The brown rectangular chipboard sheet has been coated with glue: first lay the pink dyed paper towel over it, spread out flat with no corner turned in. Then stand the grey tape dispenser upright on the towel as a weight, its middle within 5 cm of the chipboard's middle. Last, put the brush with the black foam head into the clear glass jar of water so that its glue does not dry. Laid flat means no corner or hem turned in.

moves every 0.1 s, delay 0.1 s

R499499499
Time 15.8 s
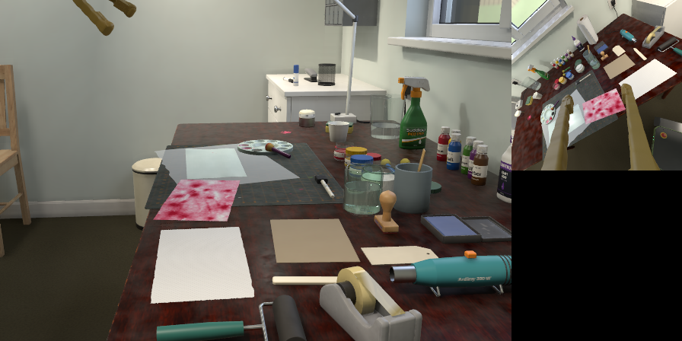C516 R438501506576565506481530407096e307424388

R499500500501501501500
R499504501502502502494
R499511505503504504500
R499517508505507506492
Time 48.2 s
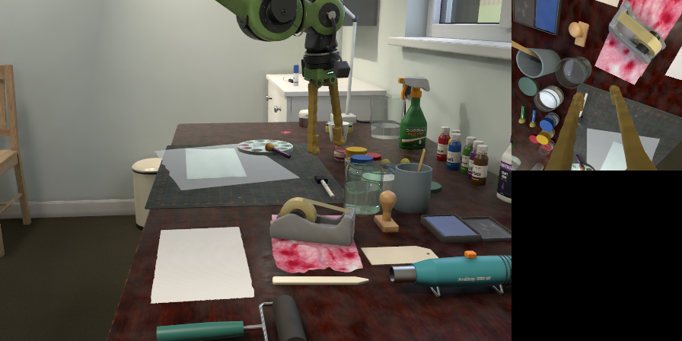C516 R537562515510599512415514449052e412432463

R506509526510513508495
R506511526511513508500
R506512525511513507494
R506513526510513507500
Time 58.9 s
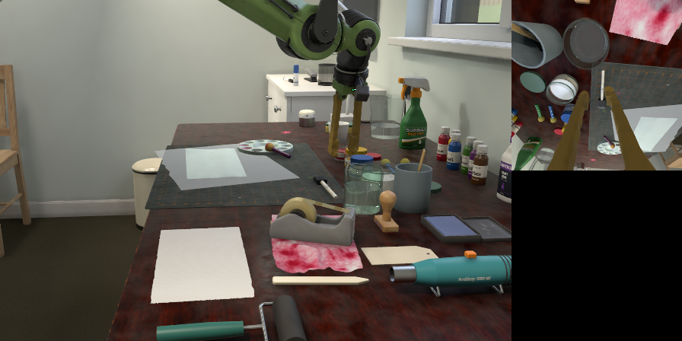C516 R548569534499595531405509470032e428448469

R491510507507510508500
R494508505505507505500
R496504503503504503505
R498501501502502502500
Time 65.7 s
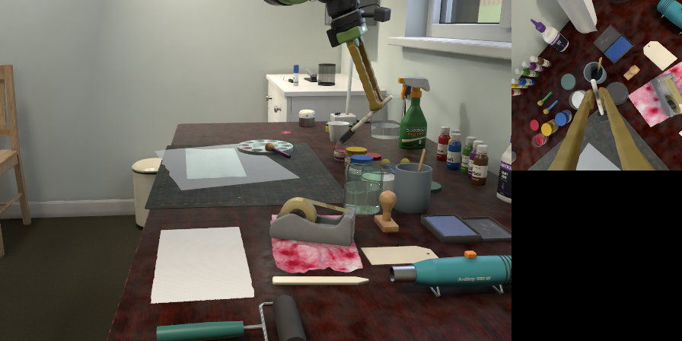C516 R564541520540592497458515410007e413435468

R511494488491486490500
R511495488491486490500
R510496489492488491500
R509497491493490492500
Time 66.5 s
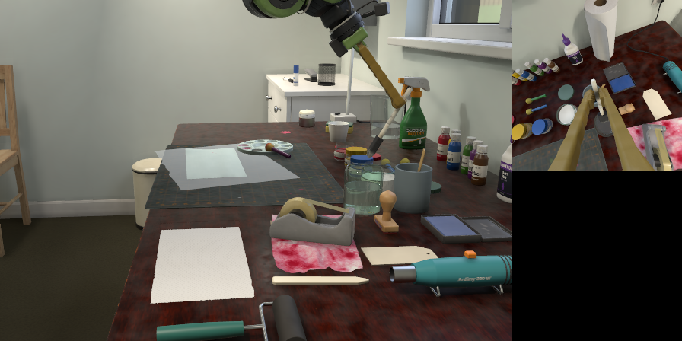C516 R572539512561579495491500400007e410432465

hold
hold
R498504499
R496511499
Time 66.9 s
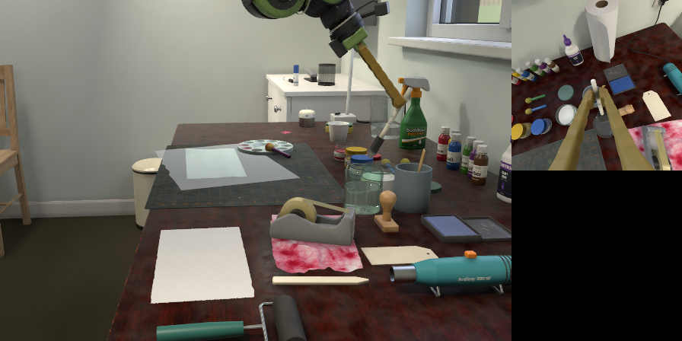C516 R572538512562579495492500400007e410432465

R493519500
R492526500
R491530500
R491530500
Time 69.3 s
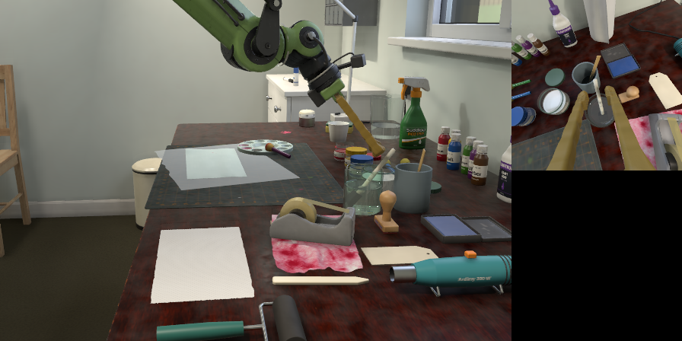C516 R562561513562579495492500400036e413435468

R474459501500500500514
R475461501
R478465501500500500509
R485475500
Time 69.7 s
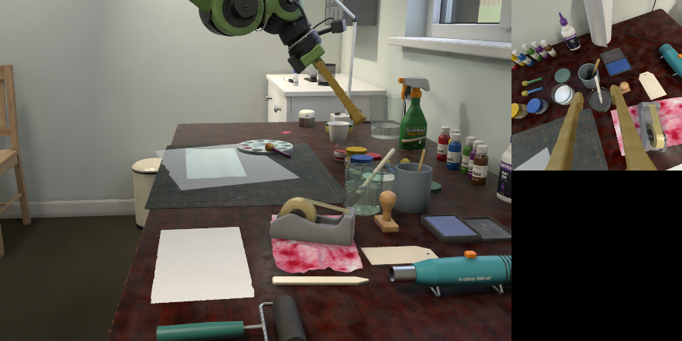C516 R551545514561579495492500400057e399425464

R490484500
R496492500
hold
hold
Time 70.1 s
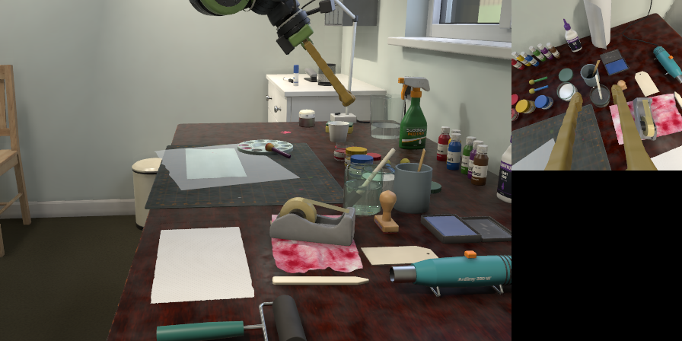C516 R546537514561579495492500400060e393421462

hold
R499499499
hold
hold
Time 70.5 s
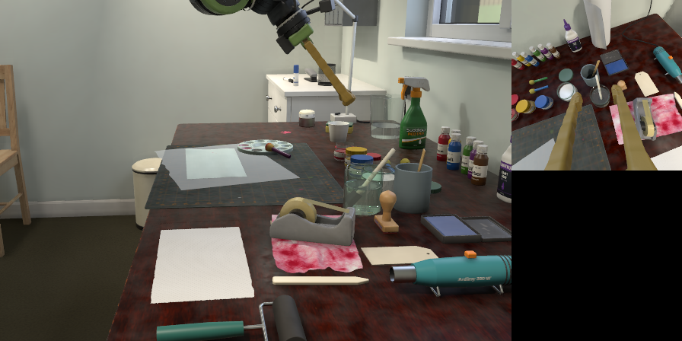C516 R546537514561579495492500400060e393421462

hold
hold
hold
hold
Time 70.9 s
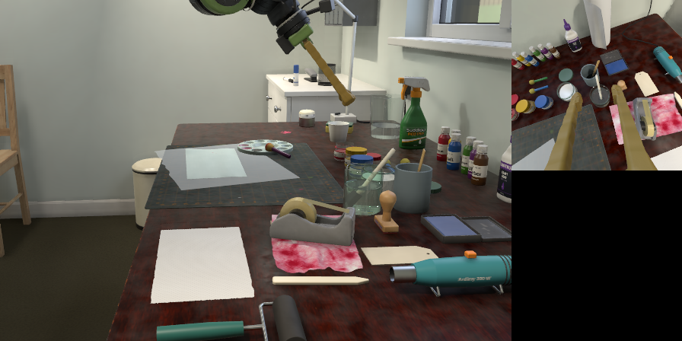C516 R546537514561579495492500400060e393421462

hold
hold
hold
hold
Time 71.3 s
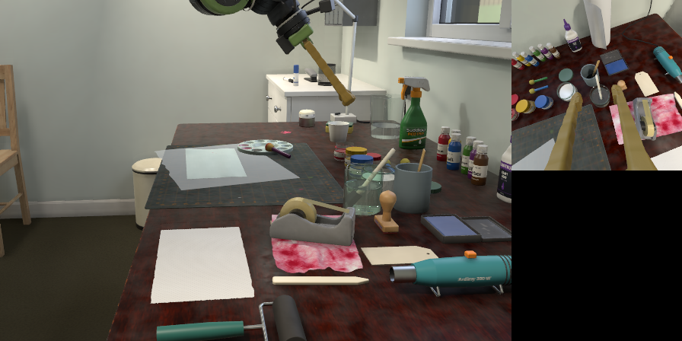C516 R546537514561579495492500400060e393421462

hold
hold
hold
hold
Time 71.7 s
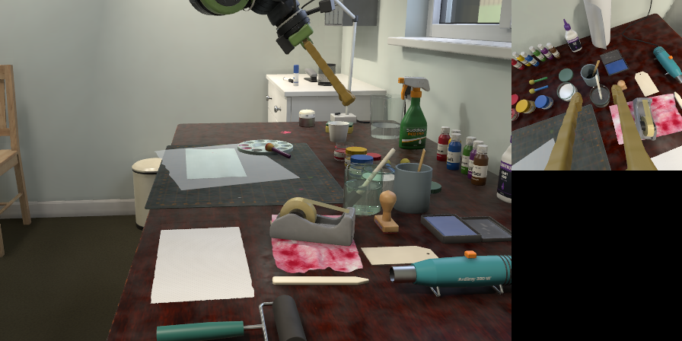C516 R546537514561579495492500400060e393421462

done
